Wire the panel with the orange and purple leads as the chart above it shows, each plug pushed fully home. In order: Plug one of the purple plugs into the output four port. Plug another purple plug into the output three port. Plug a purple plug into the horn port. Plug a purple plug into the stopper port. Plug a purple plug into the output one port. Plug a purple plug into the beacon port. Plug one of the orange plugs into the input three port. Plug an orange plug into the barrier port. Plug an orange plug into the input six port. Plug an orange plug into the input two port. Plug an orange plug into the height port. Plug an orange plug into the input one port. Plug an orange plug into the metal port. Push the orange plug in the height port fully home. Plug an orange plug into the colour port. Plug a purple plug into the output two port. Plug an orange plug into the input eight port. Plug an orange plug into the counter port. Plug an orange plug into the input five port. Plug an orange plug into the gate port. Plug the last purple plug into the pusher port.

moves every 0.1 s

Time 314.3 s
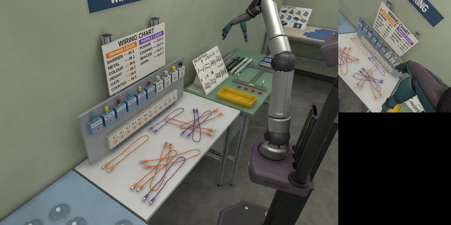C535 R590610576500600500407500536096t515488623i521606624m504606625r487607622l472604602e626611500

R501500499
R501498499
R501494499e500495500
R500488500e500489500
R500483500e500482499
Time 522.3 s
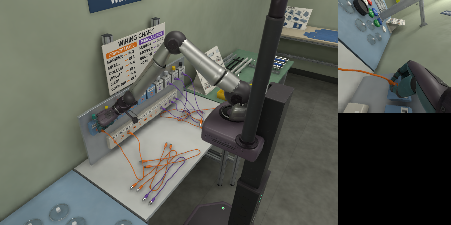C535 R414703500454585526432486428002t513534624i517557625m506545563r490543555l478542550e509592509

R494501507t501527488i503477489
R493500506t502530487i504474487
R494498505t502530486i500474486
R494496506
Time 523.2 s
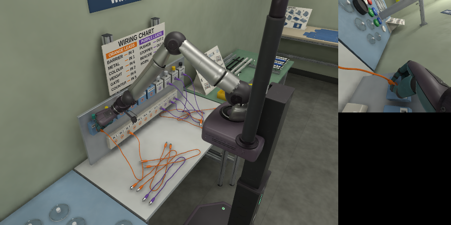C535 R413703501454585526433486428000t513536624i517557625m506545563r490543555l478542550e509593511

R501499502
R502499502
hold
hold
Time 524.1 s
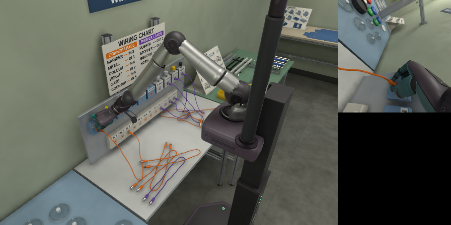C535 R413703501455585527431486429000t512536624i517557625m506545563r490543555l478542550e509592510

R497499506
R496499505
R495498506t505530486
R495497507
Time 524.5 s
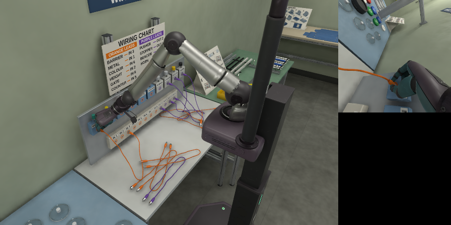C535 R413703501455585526431486429000t512536624i517557625m506545563r490543555l478542550e509593510

R495498508
R496499508
hold
R496500507
R498501506
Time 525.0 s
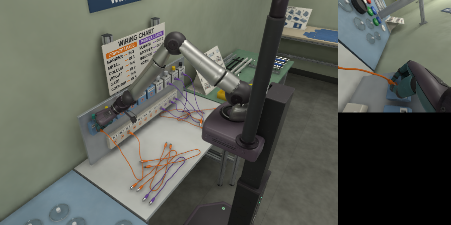C535 R413703501455585526431486429000t513536624i517557625m506545563r490543555l478542550e509593511

R500501504
R501501504
hold
hold
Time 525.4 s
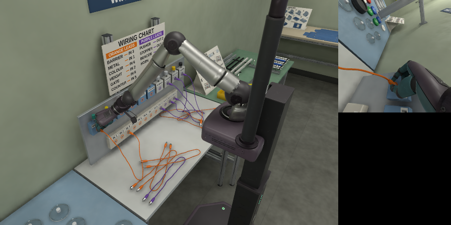C535 R413703501455585527431486429000t512536624i517557625m506545563r490543555l478542550e509592510

hold
Rt502516495i501485495
R499501505t500499500i500499500
Rt500498500i500502500
Rt500496500i500504500
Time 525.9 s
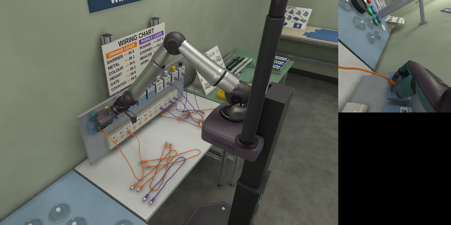C535 R413703501454585527431486429004t512534624i517561626m506545563r490543555l478542550e509593510

Rt500496500
R502499501i500502500
Ri500500499
Ri501500499
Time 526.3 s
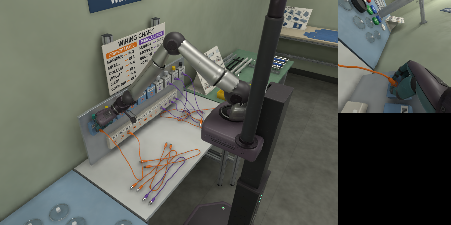C535 R413703502455585527431486429009t512531624i517564625m506545563r490543555l478542550e509593510

hold
R502498499
R505494496
R511488492
R521481484t501499500i499500500m500499505r500498504l500498503
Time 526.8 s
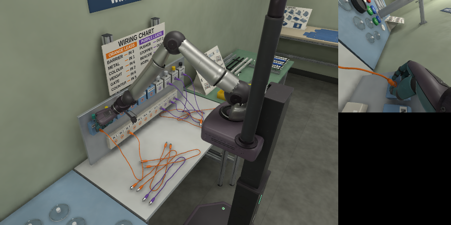C535 R414702501455585527431486429009t512531624i517563625m506545563r490543555l478542550e509591509

R533478476t502499500i498500500m500498507l501497504
R544478467m500498507r500498507l500499504
R553484460i499500501m500500506r500499503l500499503
R560495466500504500500m500500505r500500502
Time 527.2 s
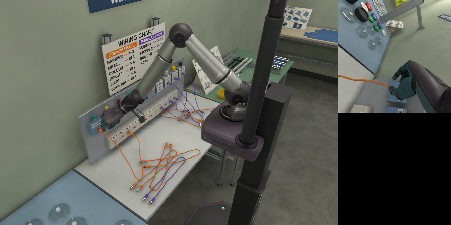C535 R426695491454585527431485429009t514530624i516564625m507543571r490541562l478540555e516580499

R563508483501510500500m500500502r500500502l500500502
R562520505502518500500t501499501m500500502l501500502
R558528523503523499500r500500502e493505460
R554534534503526499500r500500502l501500502
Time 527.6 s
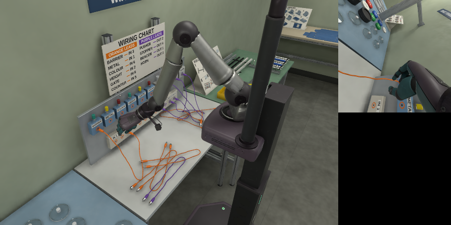C535 R447700489459584535420486441010t515529625i515564626m507543574r490541564l478540557e518576484

R553536540503528499500r500500502
R553538542503528499500l500500502
R553538543503528499500r500499501
R554538543503528499500
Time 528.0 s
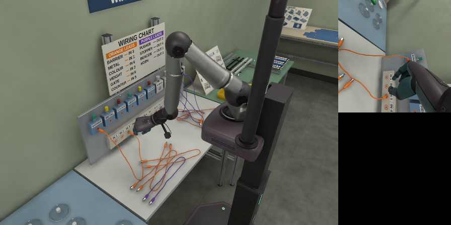C535 R465713504474584548406488469010t515529625i515564626m507543574r490541566l478539559e510584478

R555539543503528499500
R555538543503527498500
R554536542502527498500
R547534537502524498500
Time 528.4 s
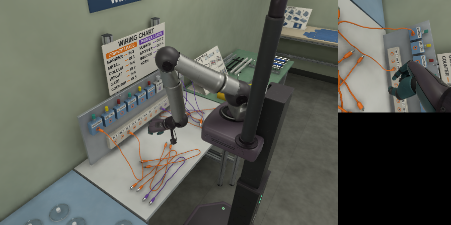C535 R484726519492582556400491500010t515529625i515564626m507543574r490540566l478539560e500599479

R538535530501520499500
R526536521501515499500
R517537513501511499500
R509535506501507500500
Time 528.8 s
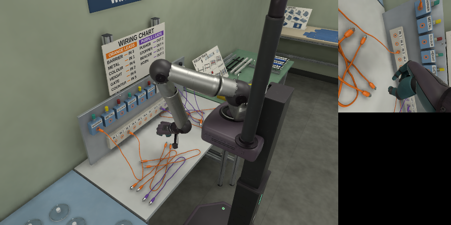C535 R495738528505582557403492521010t515529625i515564626m507543574r490540566l478539560e494613482

R504532502500505500500
R502524500
R501514500
R501505500
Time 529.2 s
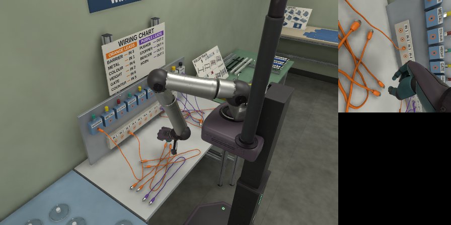C535 R496747528508582557404492525010t515529625i515564626m507543574r490540566l478539560e492623483

hold
hold
R502507504
R503516508
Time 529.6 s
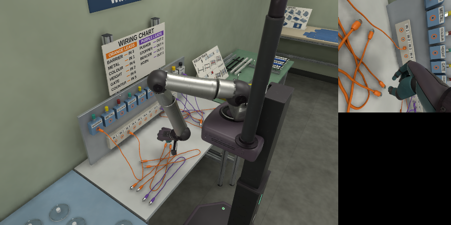C535 R496749529508582557404492525010t515529625i515564626m507543574r490540566l478539560e491624483

R503526511
R503530511
R501529507
R501525504
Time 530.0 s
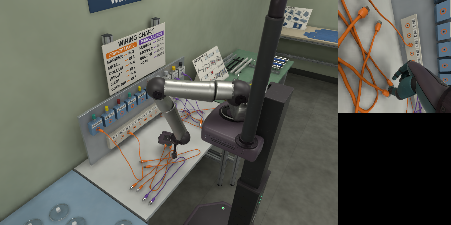C535 R496758532508582557403492525010t515529625i515564626m507543574r490540566l478539560e490634486

R500516501
hold
Rt504499500
Rt506499500i500501499
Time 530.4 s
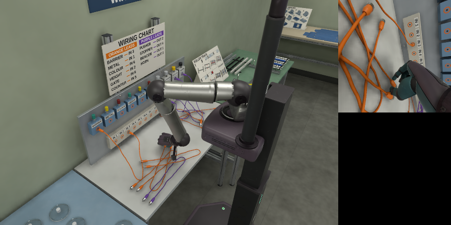C535 R496761532508582557404492525009t511530624i515564626m507543574r490540566l478539560e490637486

hold
Rt508499501
Rt505504501i500497501
Ri500497501
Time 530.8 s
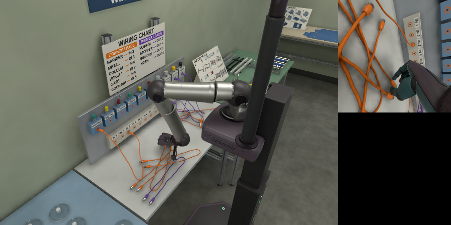C535 R496761532508582557404492525009t510530624i515564626m507543574r490540566l478539560e490637486

Ri500496500
Rt505506500i501493500
Rt505507500
Rt505507500i501492500
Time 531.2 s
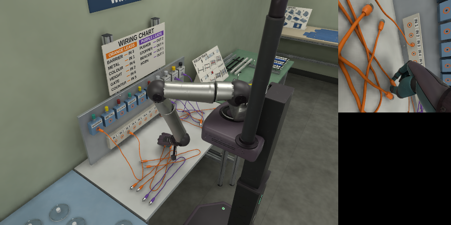C535 R495760532508581557404491525004t511534625i515561627m507543574r490540566l478539560e490637486

Rt504502500i501494499
Rt505511496i503486495m500500499r500500499l501500499
Rt505520492i504477490m500500497r500500497l501500497
Rt506527489i505471486
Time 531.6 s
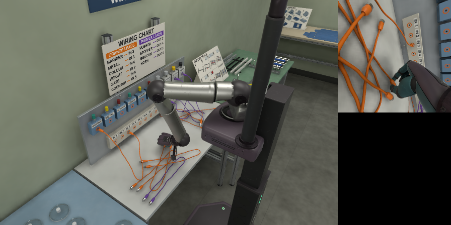C535 R495760532507581558404491525001t512536624i515559626m507544573r490540564l479540558e490637486

Rt506525490m500500497r500500497
R504503500m500500497r500500497l501500498
R504495500i505472487m500500497l501500498
R504483501m500500497r500500497l500500498
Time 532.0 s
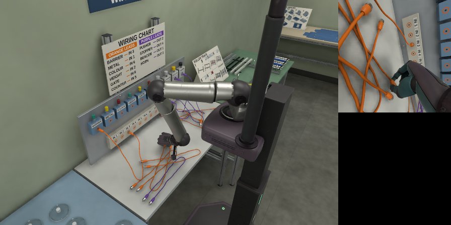C535 R495760532508582557404491525000t512536624i516559626m507544569r490540561l479540555e490637486

R502466504500496499500m500500497r500501497l500500498
R500451508500492499500t505520493i504478491m500500497l500500498
R496451518501481499500t504512497i502485495m500500497r500501497l500501498
R493457529501471498500t504512496i503485495m500500497l500501498
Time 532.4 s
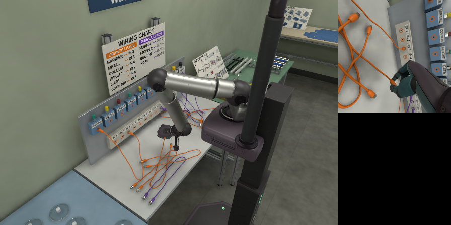C535 R494745536501581558401492512002t512535624i516558626m507544565r490541558l478540553e491624487

R492468537501462497500t504516495i503482494r500501498
R491475539501458497500t504520493i504480492m500501498l500501499
R491483539501456497500t504522492i504478491r500502499l500501499
R491488539501456498500t504525490i503476489
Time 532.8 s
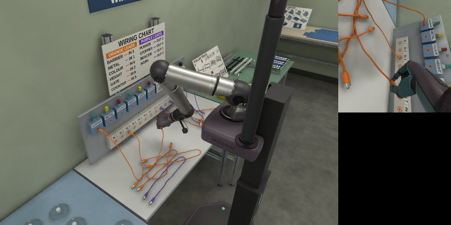C535 R489737549476580554407496464002t512535624i515558626m507545563r490542556l478541551e494620499

R490495540501457498500t505527489i504474488
R487499541502459498500
R484505538502466498500
R482509534501475499500e504528523
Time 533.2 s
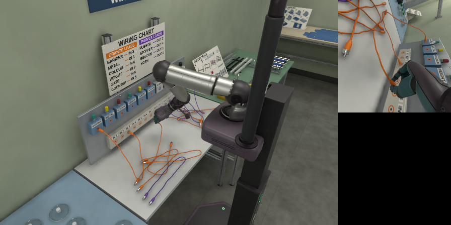C535 R483737561456580540432500427002t512535624i516558626m507545563r490543556l478542551e496626511

R479512528501484499500
R477514524500491500500t505521492i504479491
R478514518t504513496i502487495m500500499
R483514514
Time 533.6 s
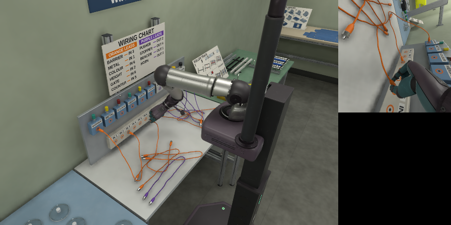C535 R475742569452581535441500420002t512534624i516558626m507545563r490543556l478542551e497634517

R488509509t504515495i503485494
R493505506t503513496i502487495
hold
R499499501t502513496
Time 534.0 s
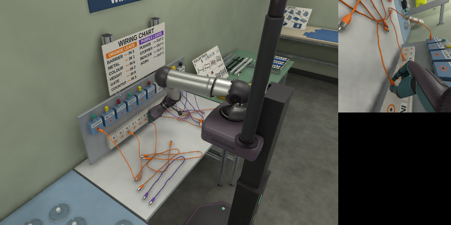C535 R472744571452581535440500420002t513535624i516559626m507545562r490543556l478542551e497637518

hold
hold
hold
R500498502499498498500
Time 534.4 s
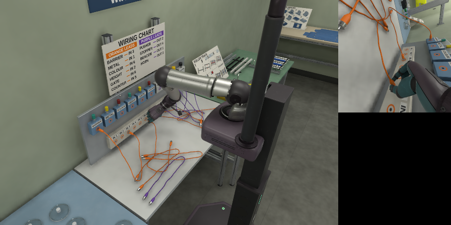C535 R472744571452580535440500420002t513535624i516559626m507545562r490543556l478542551e497637518

R500498504498497496500
R499498505
R498499505
R496499505
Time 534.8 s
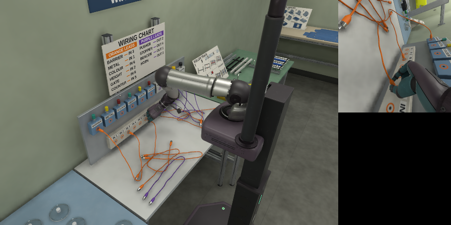C535 R471743573454583533442500418002t513535624i516559626m507545562r490543556l478542551e498637519

R496498504
R496497504t500513496i502486496
R495496505t501514495i503485495
R495498506t501517494i503482493m500500501
